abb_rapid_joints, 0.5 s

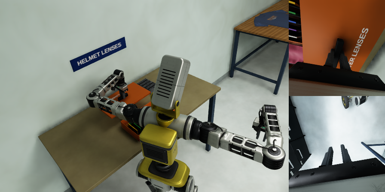R joints 77 106 -73 116 -85 92 23, 274 -480 162, 0 0 -100, 22 98 0, 25. L joints 106 87 -102 95 -90 94 -13, 370 508 154, 0 3 -100, 35 94 2, 18. Torso joints 433. Base. Camera -765 -372 1215, 68 41 -61, 44 -89 -11
T_ROB_R: MoveAbsJ [77.4,106.4,-73.5,116.4,-84.9,92.4,23.4], vmax, fine, tool0;
T_ROB_R: g_MoveTo 25.2;
T_ROB_L: MoveAbsJ [106.1,87.4,-101.9,94.7,-90.4,94.3,-13.5], vmax, fine, tool0;
T_ROB_L: g_MoveTo 17.6;
Set_torso [433.1];
Set_base [0.0,0.0,0.0];

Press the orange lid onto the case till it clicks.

T_ROB_R: MoveAbsJ [79.4,106.3,-75.4,116.4,-85.4,92.6,23.3], vmax, fine, tool0;
T_ROB_L: MoveAbsJ [109.1,83.9,-105.3,116.7,-88.3,93.8,11.0], vmax, fine, tool0;
T_ROB_L: g_MoveTo 0.0;
Set_torso [434.8];
Set_base [-0.1,0.0,0.0];
